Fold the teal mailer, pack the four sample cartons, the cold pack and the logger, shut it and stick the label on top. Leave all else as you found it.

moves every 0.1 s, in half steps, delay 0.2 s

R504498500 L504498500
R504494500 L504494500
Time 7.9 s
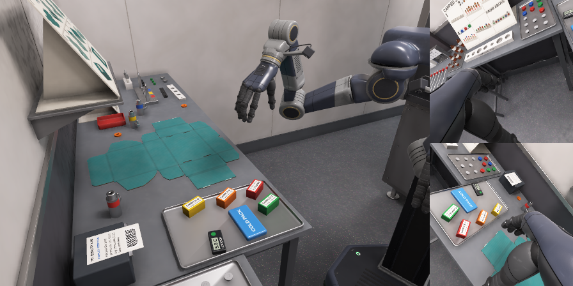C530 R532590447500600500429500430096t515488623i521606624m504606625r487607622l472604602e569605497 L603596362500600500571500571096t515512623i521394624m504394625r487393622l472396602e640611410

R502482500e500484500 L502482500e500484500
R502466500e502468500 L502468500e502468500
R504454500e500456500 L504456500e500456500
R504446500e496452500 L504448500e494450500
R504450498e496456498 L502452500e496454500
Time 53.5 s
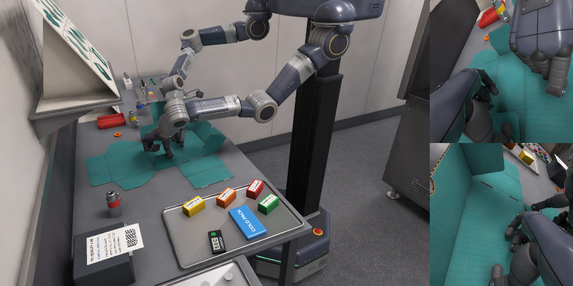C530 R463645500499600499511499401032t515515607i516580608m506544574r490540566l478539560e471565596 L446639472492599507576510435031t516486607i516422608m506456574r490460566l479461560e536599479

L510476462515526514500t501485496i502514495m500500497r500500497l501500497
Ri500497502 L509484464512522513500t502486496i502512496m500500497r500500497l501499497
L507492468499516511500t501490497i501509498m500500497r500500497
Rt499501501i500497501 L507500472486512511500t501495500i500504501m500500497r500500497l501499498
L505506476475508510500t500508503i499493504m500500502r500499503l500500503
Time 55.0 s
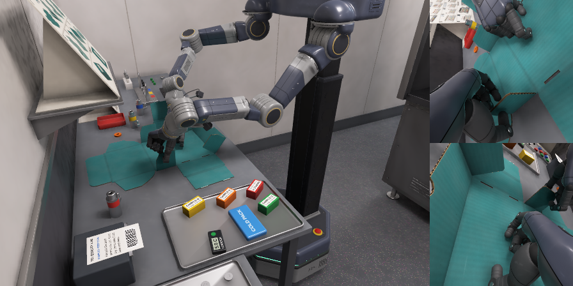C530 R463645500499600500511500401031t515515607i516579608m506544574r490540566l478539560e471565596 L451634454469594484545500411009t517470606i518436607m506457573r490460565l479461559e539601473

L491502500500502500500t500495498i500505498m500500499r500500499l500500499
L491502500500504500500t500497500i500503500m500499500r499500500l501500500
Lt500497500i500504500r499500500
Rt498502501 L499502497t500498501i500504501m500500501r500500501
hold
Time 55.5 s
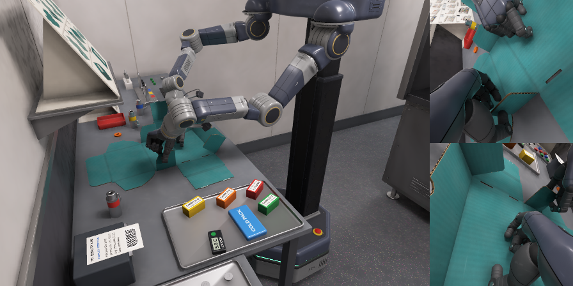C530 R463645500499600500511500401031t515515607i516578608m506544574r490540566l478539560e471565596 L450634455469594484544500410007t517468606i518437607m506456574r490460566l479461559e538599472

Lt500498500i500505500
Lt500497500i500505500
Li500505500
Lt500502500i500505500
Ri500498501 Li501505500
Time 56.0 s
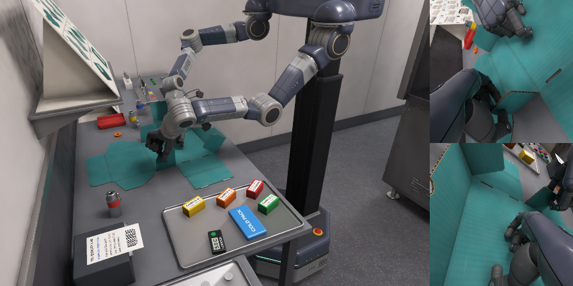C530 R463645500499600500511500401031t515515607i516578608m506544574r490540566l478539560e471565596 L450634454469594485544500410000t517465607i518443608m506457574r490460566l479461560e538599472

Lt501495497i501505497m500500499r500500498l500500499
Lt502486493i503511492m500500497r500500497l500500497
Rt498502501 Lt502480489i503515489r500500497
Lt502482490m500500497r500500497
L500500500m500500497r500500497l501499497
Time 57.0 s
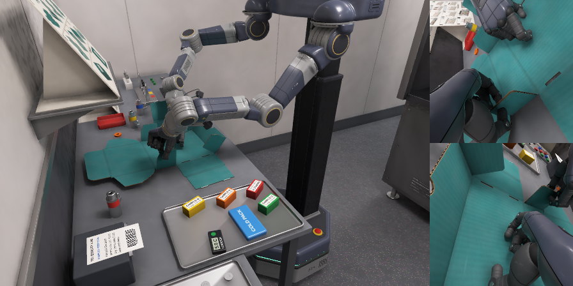C530 R463645500499600500511500401031t515516607i516578607m506544574r490540566l478539560e471565596 L452631456468594484544500410000t517463607i520450607m506455569r490460560l479460554e541603474

L538492519
Ri500500501 L538498519
L538506519m500500497r500499499l500499499
L538512517
L537520516502500496500
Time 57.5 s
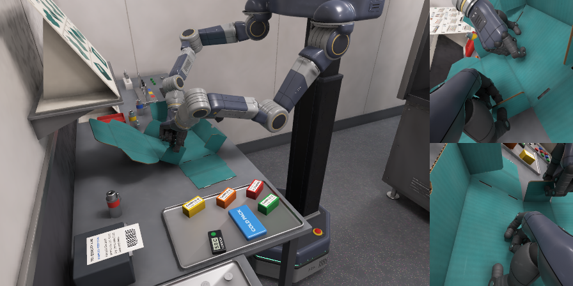C530 R463645500499600500511500401029t515517607i516577607m506544574r490540566l478539560e471565595 L462628460468593484544500410000t517463607i519449607m506455566r490459557l479460552e547609478

Rt498500502i499500502 L535526515m500500499r499499499l500499499
L533532514
Rt499499502 L524530510
hold
Rt498498502i499501502
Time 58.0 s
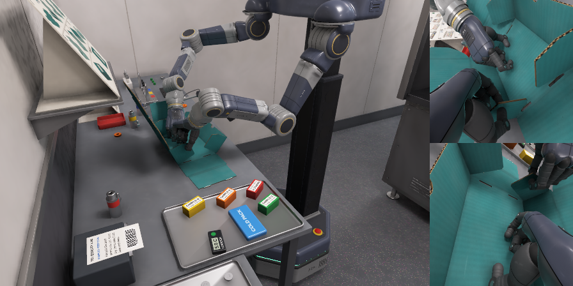C530 R463645500499600500511500401029t515517607i516578607m506544574r490540566l478539560e471565596 L471632465468594485544500410000t517463606i519449607m507455563r490458556l478458551e555615481

Rt498498503 L497512496
hold
R501508503t498497503
R502466501e496474504
R504422502498498499500e496450522
R506396510494500499500t502500499i500500499e498444535 Le498500508
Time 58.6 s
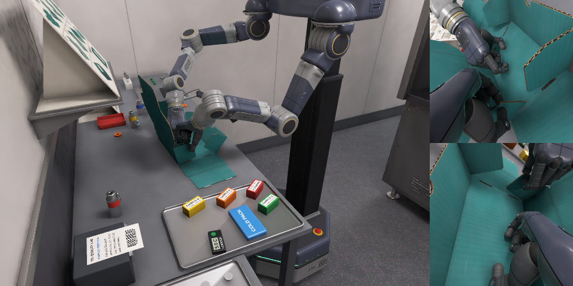C530 R463644500500600501512501401030t513516609i516578608m506544574r490540566l478539560e471563596 L472632465469594485544500410000t518463606i519449607m507455563r490458556l478458551e555616481

R511396523489504499500t503501498e505446552
R511400532487506498500e512454562 Le501498503
R507406539486508497500e519464570
R506418546486512497500e525470571
R501436556487518500500e534474580
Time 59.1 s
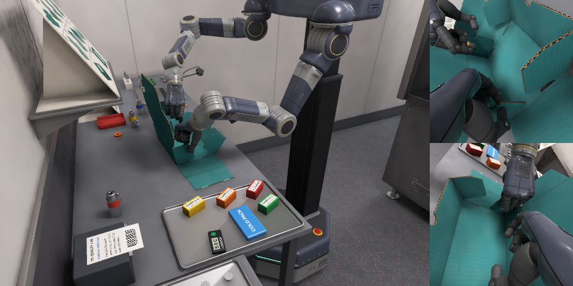C530 R464617505500600492509492401031t516516608i516579608m506544574r490540566l478539560e473548611 L471633465469594485544500410000t518463606i519449607m507455563r490458556l478458551e555615482

R495460573487524503500e545484589
R487478585487528503500e556482593
R486488591487532500500e565488588
R488490592487534500500e575490587
R486488591487532503500e579490575
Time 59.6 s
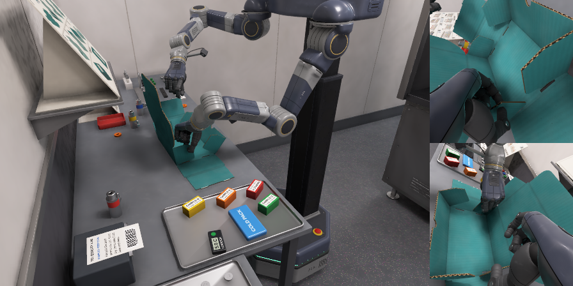C530 R462604525495598479487479403031t516516608i516579608m506544574r490540566l478539560e487542636 L471633465469594485544500410000t518463606i519449607m507455563r490458556l478458551e555615482

R486490591489532504500
R486488591487534503500
R490490569490526502500
R496496530
hold
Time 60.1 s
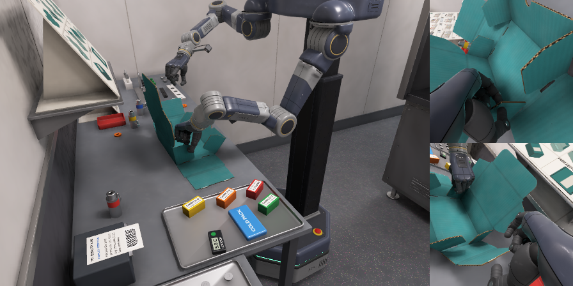C530 R457600550485594470458466416031t516516608i516579608m506544574r490540566l478539560e511542655 L471633465469594485544500410000t518463606i519449607m507455563r490458556l478458551e554615482

hold
hold
hold
hold
R504498500
hold
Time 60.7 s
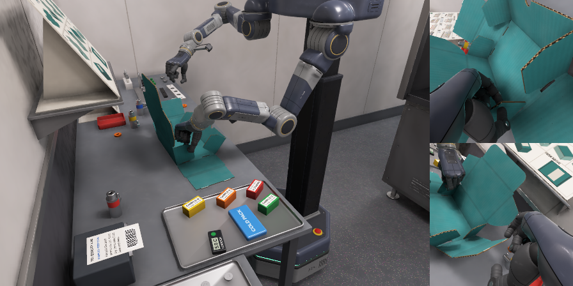C530 R457600552484594470457466417031t516516608i516579608m506544574r490540566l478539560e511542655 L471633465469594485544500410000t518463606i519449607m507455563r490458556l478458551e554615482

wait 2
Ri500501502m500500501
Rt501496507i500506509m500501511r500499505l501499501
Rt502487514i502517516m498511532r499501525l502496512
Rt499478515i504523514m498541547r497527550l499510538
Rt498478509i504516507m498554539r497556549l494542547
Rt499486502i504506501m500546518r499557530l491563530
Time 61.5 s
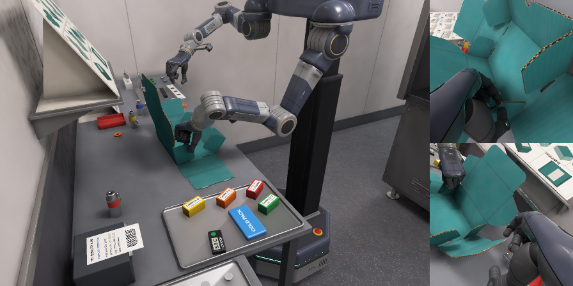C530 R457600552484594470457466417047t517508618i516592621m505547596r490538582l480536567e512542655 L471633465469594485544500410000t518463606i519449607m507455563r490458556l478458551e554615482

Rt500493499i502502499m501525502r500539507l494552507
Rt500497499m500513499r500520498l499526495
Rm500508500r500511498l501510496
Rl500506497
Lt502483490r500499500
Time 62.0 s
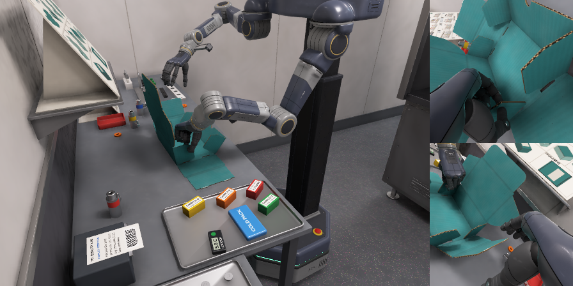C530 R457600552484594470457466417096t515488623i520601626m504603625r488603622l472599605e512542655 L471633465469594485544500410000t518463606i519449607m507455563r490458556l478458551e554615482

hold
Rl500501499
hold
hold
hold
hold
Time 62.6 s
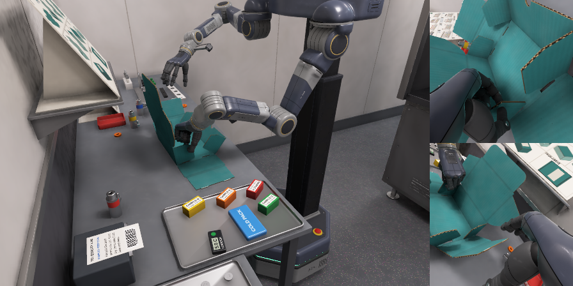C530 R457600552484594470457466417096t515488623i521601626m504606625r488607621l473601604e512542655 L471633465469594485544500410000t518463606i519449607m507455563r490457556l478458551e554615482

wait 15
Re501508503
Re503536504
Re507566508
Re509578504
Re511582501
Re510586494 Li504516488
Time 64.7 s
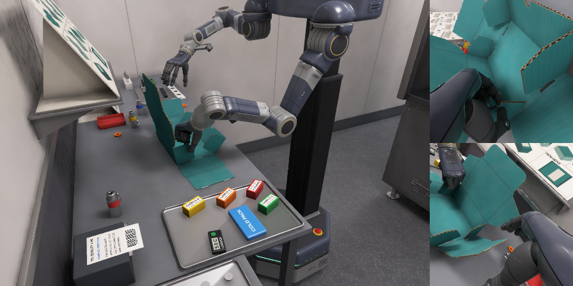C530 R457600552484594470457466417096t515488623i521601626m504606625r488607621l473602604e513554657 L471633465469594485544500410000t518463606i519449607m507455563r490457556l478458551e554615482

Re509586487
Re510586480
Re510584476
Re507582468
Re507580463
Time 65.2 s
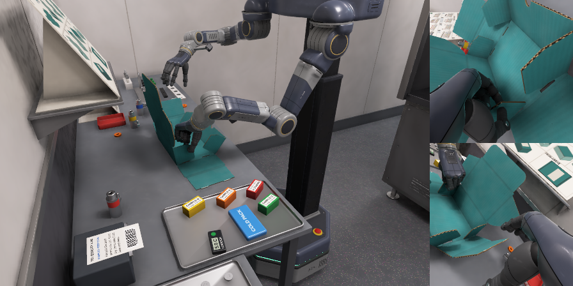C530 R457600552484594470457466417096t515488623i521601626m504606625r488607621l473602604e517578653 L471633465469594485544500410000t518463606i519449607m507455563r490457556l478458551e555615482

Re506576456
Re506572452
Re504568448
Re504562444
Re503556441
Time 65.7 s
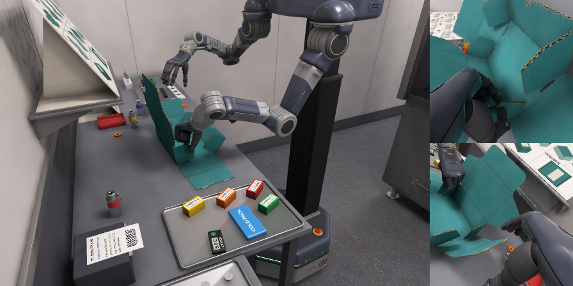C530 R457600552484594470457466417096t515488623i521601626m504606625r488607621l473602604e519599640 L471633465469594485544500410000t518463606i519449607m507455563r490457556l478458551e554615482

Re501550440
Re501544440
R503500499500502500500t500501501i501503499m500499500r500498500l499501499e503540441
R505518507496510504500e544550439
R507540517488522510500t500503501i500502499m500497500r500497500l499501500
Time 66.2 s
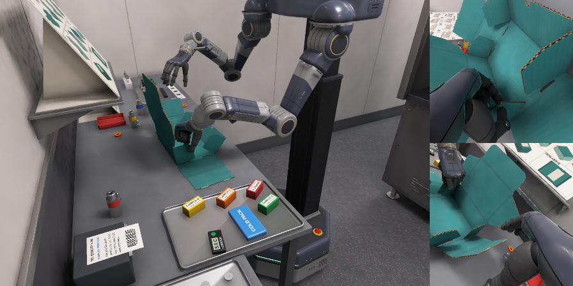C530 R457600552484594469456466417096t515488623i521602626m504606625r488607621l473602603e520613623 L471633465469594485544500410000t518463606i519449607m507455563r490457556l478458551e555615482

R508546520485526513500
R509542518486526511500l500502499
R506538514487524512500t500504501i500503499r500499500l500499500
R504538513487522512500t500508502i500501500m500498500r500499500
R507540513487520509500t500499500i500503499m500499500l500499500e558480343
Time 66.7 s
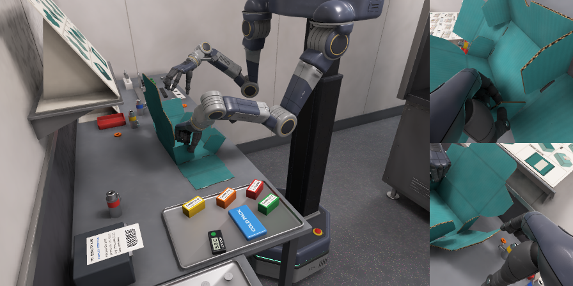C530 R458610556469588464444452432096t515491624i521599626m504603625r488604621l472603603e548626591 L471633465469594485544500410000t518463606i519449607m507455563r490457556l478458551e554615482

R513548497488514505500t500497499l500501500e551472389
R517556479492508503500m500501500r500501500e552472432
R522542464491504500500l500501500
R528522453487504498500t500498500i501504499m500501500
R529508445485506499500m500501500r500501500
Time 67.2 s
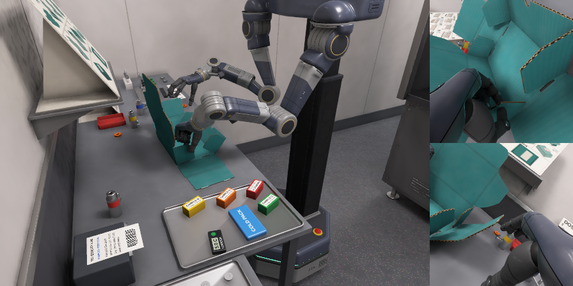C530 R460623555458581459439441447095t515491624i520599626m504603625r488603621l472602604e563619561 L471633465469594485544500410000t517463606i519449607m507455563r490457556l478458551e554615482

R531500442483508498500i501504499m500501500r500501500l500501499
R533498443483510498500e551438443
R531498446485514499500t500499500i500502499m500501500r500501500e554428442
R527498451486522497500
R523500453488530496500t500501500i500501500m500499500r500499500e565416468
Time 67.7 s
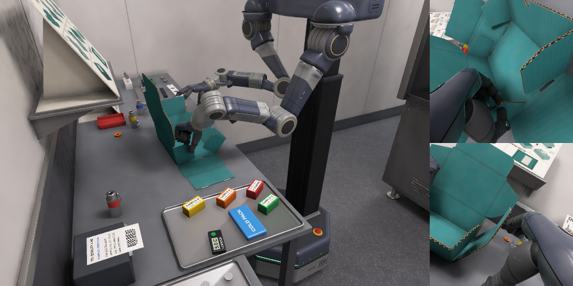C530 R469624539455574451435435462096t515490624i521604625m504604625r488605621l472600604e578603545 L471633465469594485544500410000t517463606i519449607m507455563r490457556l478458551e554615482

R521500457489532495500m500499500r500499500e564424487 L503510499
R518498460493528492500t500504501i500499500m500497500r500496500l500496502e545426482 L504516500
R498492463497516492500t500507501i500495500m500495500r500494500l500495502e511452474 L505518503
R477488466502504492500t500509501i500491501m500492500r500492500l500495502e484488479 L504520502
R470490471504490500500t500508502i501495501m500499500r500495500l500501500e478530500
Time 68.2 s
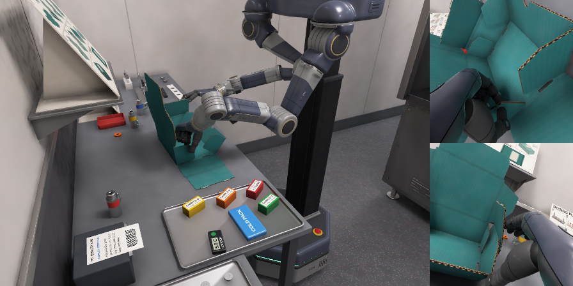C530 R474624527447573456424436486096t515491624i520603625m504602625r488602621l473597606e590583538 L472634466469594485544500410000t517463606i519449607m507455563r490457556l478458551e555616483

R476494477505478507500t500514503i501494502m500498500e476562526
R487498482508470506500t500505502i501499501m500501500l499505498
R497500487510468503500t501501500i501499500r500498500l499502499
R503502490513466500500t501497499i501499500
R504502488514466498500
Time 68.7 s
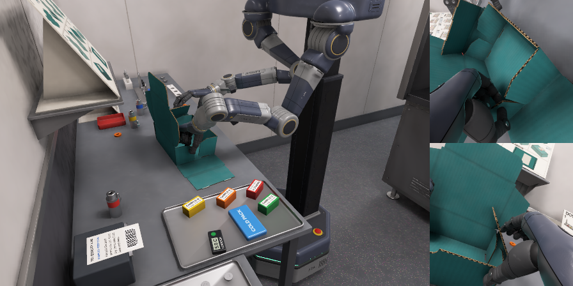C530 R468622521453575453429436470079t514503627i520596626m504598625r488596621l473595607e583595541 L472635466468594485544500410000t518463606i519449607m507455563r490457556l478458551e556616483

R503504490517468497500t500502500m500499500r500499500l500501500e455544513
R503504490520470496500t500505500i501496500m500498500r500499500e454540513
R504504491521472497500t500506500e454538517
R504506491522472496500t500506500i501495500m500498500r500499500e454536520
R504506491525476495500t500508500i501494501m500497500r500497500l500499501e454530515
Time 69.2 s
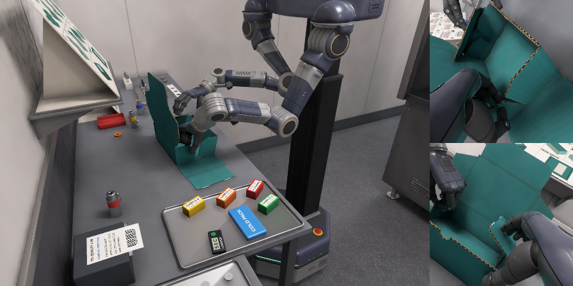C530 R469623518469583454441445441080t515502626i520596626m504597625r488594621l473594607e571607545 L472635466469594485544500410000t518463606i519449607m507455563r490457556l478458551e556616483

R504508491527480495500t500509500i501493501m500496500l500498501e461522512
R503506495519488498500t500509500i501492501m500495500r500497500l500497501
R501502498507496499500t500510499i500492500m500495500r500497500l500498501
Rt500510499i500493500m500495500r500497500l500498501 Lt502484491i504516487
Rt500511499i500492500m500494500r500496500l500497501
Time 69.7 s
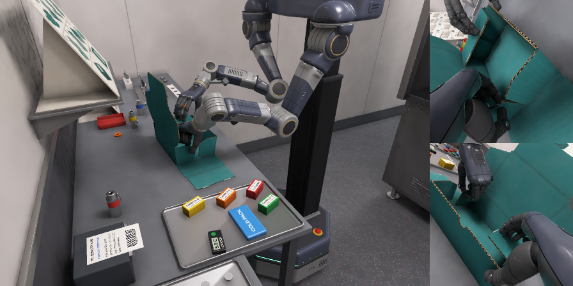C530 R470625517479592467451461422066t516510626i521590626m504593625r488591621l473591608e563612548 L472635466469594485544500410000t518463606i519449607m507455563r490457556l478458551e556616483

Rt500513498i500489499m500490500r500492500l500493501
R499500502t500514497i500488498m500489499r500492500l500492500
Rt500514497i500488498m500488499r500490500l500491500
Rt500508498i500492499m500489499r500490500l500491499
Rt500502500i500496500m500491500r500491500l500492500
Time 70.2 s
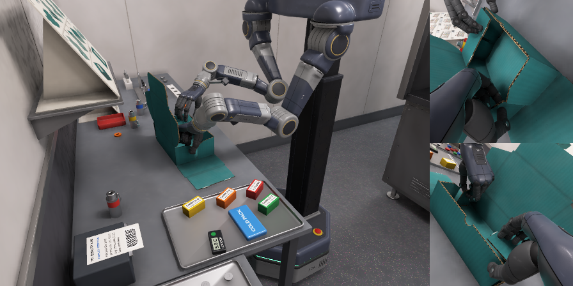C530 R471625517479592467451461422041t516524624i521576625m504584625r488581621l473583610e563612548 L472635466469594485544500410000t518463606i519449607m507455563r490457556l478458551e556616483

Rt499499500r500493500l500493500
Rt499498501r500493500l500495500
Rm500496500l500496500
Rt499498500r500494500
Rt499498500e495518529
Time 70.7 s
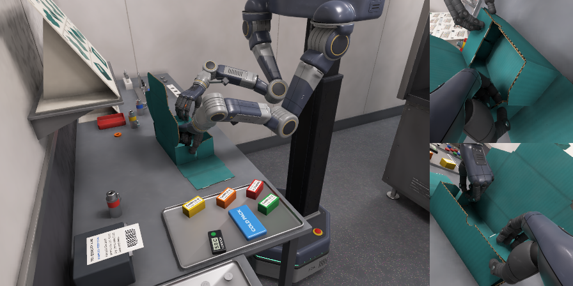C530 R470625517479592467451461422033t516525624i521571624m504575625r488574622l473571609e563612548 L472635466469594485544500410000t518463606i519449607m507455563r490457556l478458551e556616483

Ri500500501r500494499l500499500e491536558
Re488540570
Re482536572
Rt499499500e480532572
Ri500501500e476528575
